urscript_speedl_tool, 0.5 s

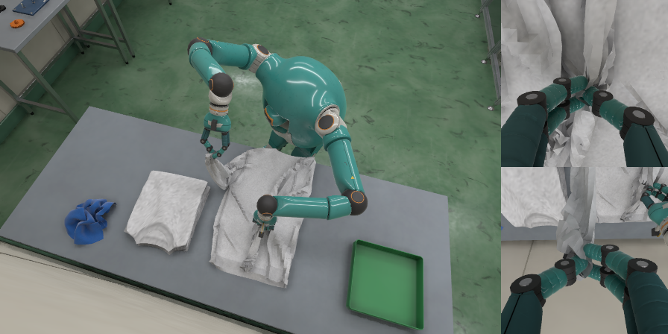R -118 827 497, -15 85 -51, 97 2 -25, 0, tips 0 -5 143, 12 6 146, -12 5 145. L 64 1139 336, 0 100 0, -96 0 28, 0, tips 0 6 146, 12 -5 147, -12 -6 147. Base. Camera 1218, 1 88 47, 100 -1 0

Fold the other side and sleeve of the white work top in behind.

speedl(in_tool([0.000, 0.000, 0.000, 0.00, 0.00, 0.00]), a=5) # right
rq_move(255) # right
set_thumb([0.000, 0.000, 0.000]) # right
set_index([0.000, 0.000, 0.000]) # right
set_middle([0.000, 0.000, 0.000]) # right
speedl(in_tool([0.005, -0.077, 0.024, 0.00, 0.00, 0.00]), a=5) # left
rq_move(255) # left
set_thumb([0.000, 0.000, 0.000]) # left
set_index([0.000, 0.000, 0.000]) # left
set_middle([0.000, 0.000, 0.000]) # left
set_base([0.000, 0.000, 0.000])
